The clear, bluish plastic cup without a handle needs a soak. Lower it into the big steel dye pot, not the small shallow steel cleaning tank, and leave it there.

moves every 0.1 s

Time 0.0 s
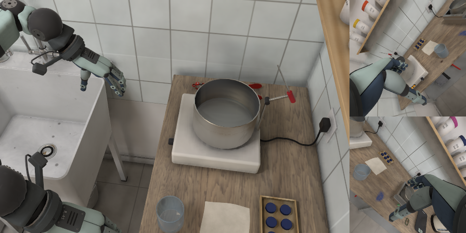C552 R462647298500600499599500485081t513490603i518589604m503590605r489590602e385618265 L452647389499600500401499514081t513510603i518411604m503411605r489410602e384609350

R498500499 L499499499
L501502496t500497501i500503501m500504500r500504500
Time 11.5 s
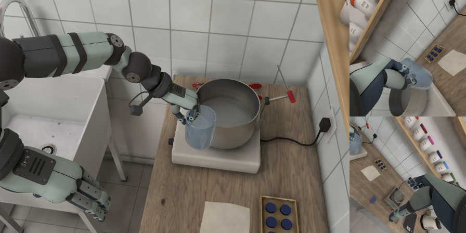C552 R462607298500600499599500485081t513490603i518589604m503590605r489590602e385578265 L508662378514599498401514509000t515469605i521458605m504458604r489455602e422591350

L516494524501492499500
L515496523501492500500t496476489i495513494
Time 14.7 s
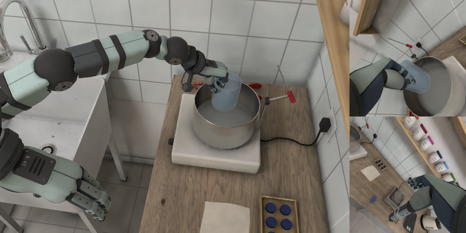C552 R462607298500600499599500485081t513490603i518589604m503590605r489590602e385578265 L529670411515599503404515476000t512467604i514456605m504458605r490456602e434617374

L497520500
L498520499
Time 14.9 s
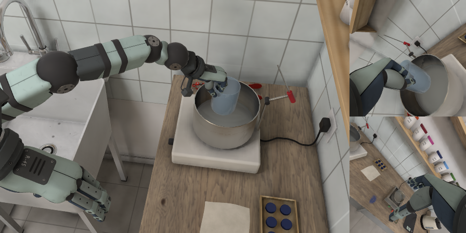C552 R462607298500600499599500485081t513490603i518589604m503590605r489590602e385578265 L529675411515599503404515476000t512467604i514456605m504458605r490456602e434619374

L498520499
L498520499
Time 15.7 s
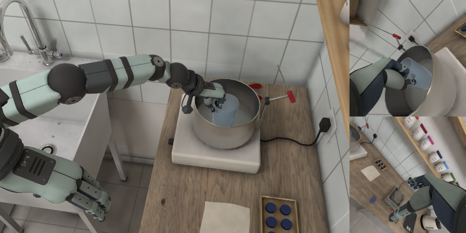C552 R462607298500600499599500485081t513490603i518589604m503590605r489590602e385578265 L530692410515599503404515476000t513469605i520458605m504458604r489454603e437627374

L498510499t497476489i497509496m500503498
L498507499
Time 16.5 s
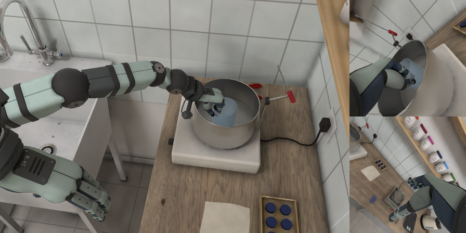C552 R462607298500600499599500485081t513490603i518589604m503590605r489590602e385578265 L529697411515599503404515476000t512467604i517456606m503457604r490454603e437632375

L497501498
hold
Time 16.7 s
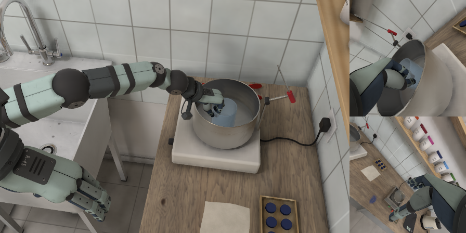C552 R462607298500600499599500485081t513490603i518589604m503590605r489590602e385578265 L529698411515599503404515476000t512467604i517456606m503457604r490454603e437632375

hold
hold
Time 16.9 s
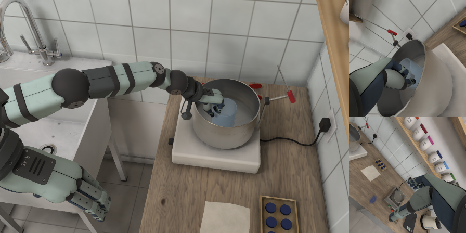C552 R462607298500600499599500485081t513490603i518589604m503590605r489590602e385578265 L529698411515599503404515476000t512467604i517456606m503457604r490454603e437632375

L498499498t498479490i499513494m500505497
L498500498
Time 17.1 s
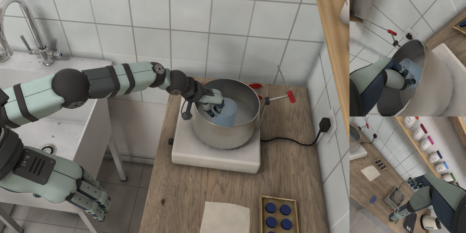C552 R462607298500600499599500485081t513490603i518589604m503590605r489590602e385578265 L529698410515599503404515476000t512467604i515456605m503457604r490455602e437632375

hold
L497500498i502515494
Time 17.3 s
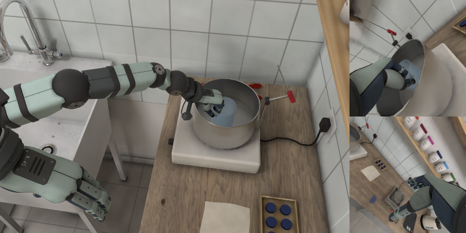C552 R462607298500600499599500485081t513490603i518589604m503590605r489590602e385578265 L529698410515599503404515476000t512467604i514456605m503458604r490456602e437632374

hold
hold
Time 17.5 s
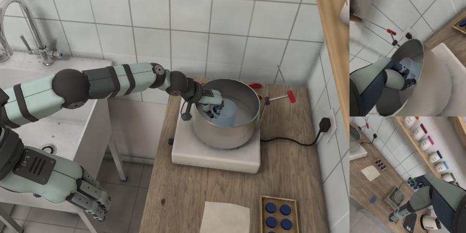C552 R462607298500600499599500485081t513490603i518589604m503590605r489590602e385578265 L529699410515599503404515476000t513469605i520458605m503458603r490454603e438632374

Lt497477489i497510495m501503498r500504498
Li496506497m501502499
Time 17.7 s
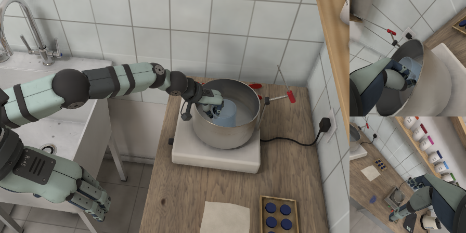C552 R462607298500600499599500485081t513490603i518589604m503590605r489590602e385578265 L529699410515599503404515476000t512470605i520459605m503459603r490454603e438632374

hold
Lt498477490i499511496
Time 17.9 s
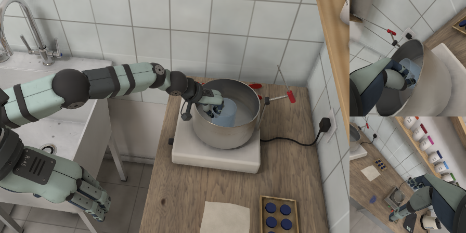C552 R462607298500600499599500485081t513490603i518589604m503590605r489590602e385578265 L529699410515599503404515476000t512467604i517455606m504458604r490455602e438632374

L498498499i499514494m500504498
L498498500
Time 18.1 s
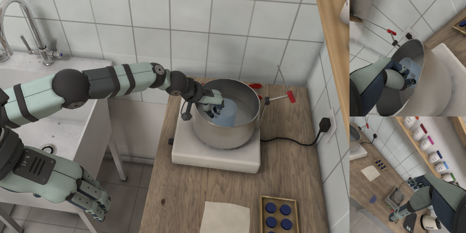C552 R462607298500600499599500485081t513490603i518589604m503590605r489590602e385578265 L529698410515599503404515476000t513468604i519456606m504458604r490454602e438632374

Li497512495
L498499499
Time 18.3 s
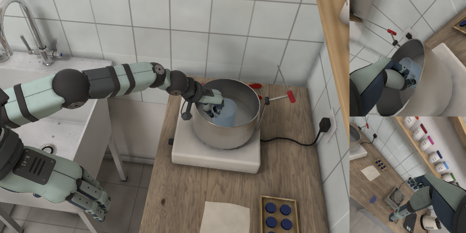C552 R462607298500600499599500485081t513490603i518589604m503590605r489590602e385578265 L529698411515599503404515476000t512468604i517457606m503458604r490454602e437632375

hold
Lt499478490i500513494
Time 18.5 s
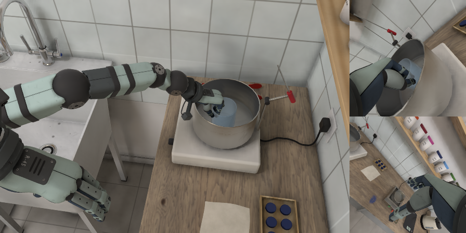C552 R462607298500600499599500485081t513490603i518589604m503590605r489590602e385578265 L529698411515599503404515476000t512467604i516456606m503458604r490455602e437632375

Lt499489496i501507497m500502499r500502499
Lt500501500i499500500m500501500r500499500
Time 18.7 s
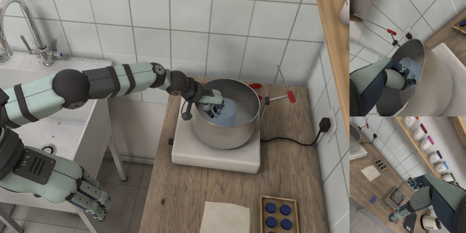C552 R462607298500600499599500485081t513490603i518589604m503590605r489590602e385578265 L529698411515599503404515476000t513468605i519457606m503458604r490454602e437632375

Li498499500m500499500
Lt499500500i499499500r500499500
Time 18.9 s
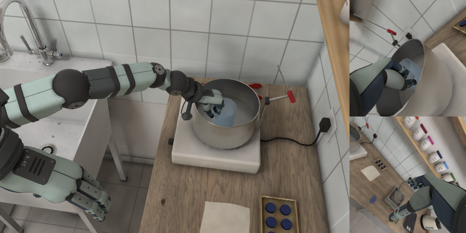C552 R462607298500600499599500485081t513490603i518589604m503590605r489590602e385578265 L529698411515599503404515476001t513470605i517455606m503457604r490454602e437632375

Lt499500500i499499500m500498500r500499500
Lt499500500i499498500m500498500r500498500
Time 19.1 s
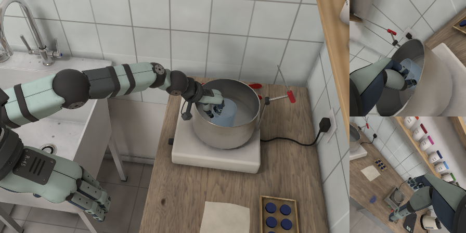C552 R462607298500600499599500485081t513490603i518589604m503590605r489590602e385578265 L529698411515599503404515476002t512470605i517454606m503456604r489453602e437632375

Lt499504499i499494499m500495500r500495500
Lt500508499i500489499m500491501r500492500
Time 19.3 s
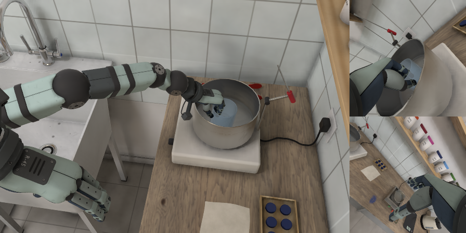C552 R462607298500600499599500485081t513490603i518589604m503590605r489590602e385578265 L529698411515599503404515476006t512471605i516452605m503454604r489450602e437632375

Lt500510500i501488500m500488501r500492500
Lt501511500i501488500m500487501r500492500
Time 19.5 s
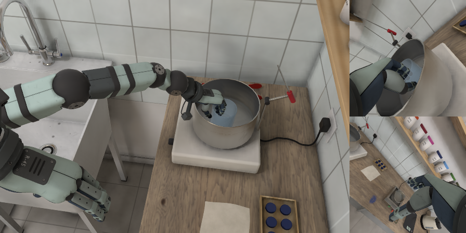C552 R462607298500600499599500485081t513490603i518589604m503590605r489590602e385578265 L529698411515599503404515476020t512478604i517443605m503446605r489445602e437632375

Lt500511500i501490500m500488500r500491500
Lt500507500r500491500
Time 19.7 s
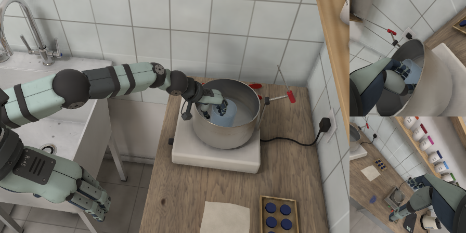C552 R462607298500600499599500485081t513490603i518589604m503590605r489590602e385578265 L529698411515599503404515476030t512482604i517439605m503440605r489441602e437632375

hold
hold
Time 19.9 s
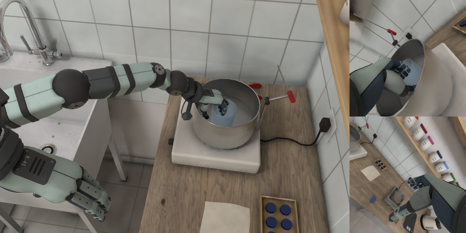C552 R462607298500600499599500485081t513490603i518589604m503590605r489590602e385578265 L529698411515599503404515476037t512486604i517435605m503436605r489436602e437632375

hold
hold
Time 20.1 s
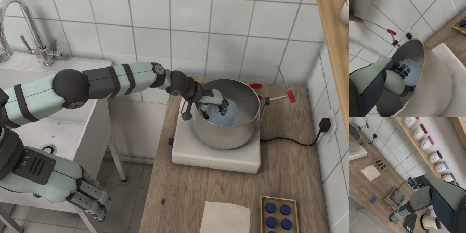C552 R462607298500600499599500485081t513490603i518589604m503590605r489590602e385578265 L529698411515599503404515476038t512486604i517435605m503436605r489435602e437632375

hold
hold
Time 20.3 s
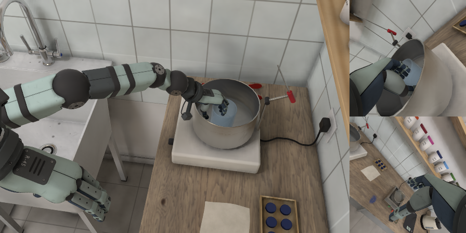C552 R462607298500600499599500485081t513490603i518589604m503590605r489590602e385578265 L529698411515599503404515476038t512486604i517435605m503436605r489435602e437632375

L498492498
L499485498
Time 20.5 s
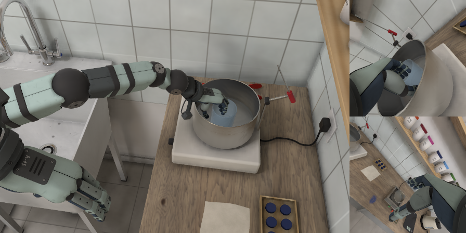C552 R462607298500600499599500485081t513490603i518589604m503590605r489590602e385578265 L530697411515599503404516476038t512486604i517435605m503436605r489435602e437632375

L499479497
L498476498
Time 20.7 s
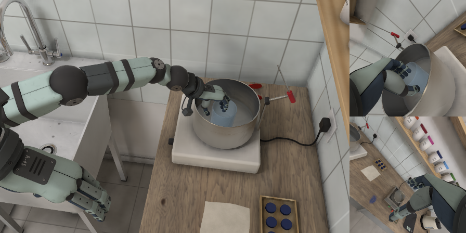C552 R462607298500600499599500485081t513490603i518589604m503590605r489590602e385578265 L530692410515599503404515476038t512486604i517435605m503436605r489435602e437629374

L497474499
L496474499
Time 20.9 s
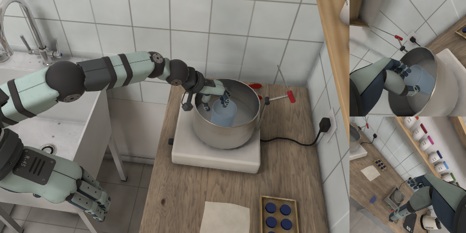C552 R462607298500600499599500485081t513490603i518589604m503590605r489590602e385578265 L530688410515599503404516476038t512486604i517435605m503436605r489435602e436626374

L496474499500500501500
L497475499
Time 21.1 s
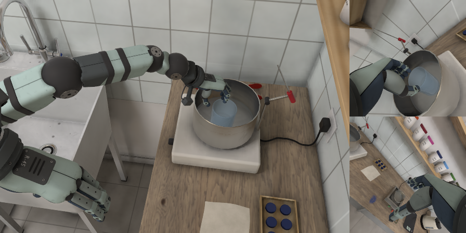C552 R462607298500600499599500485081t513490603i518589604m503590605r489590602e385578265 L529681410514599503404515476038t512486604i517435605m503436605r489435602e436623374

L499478500
L500482500
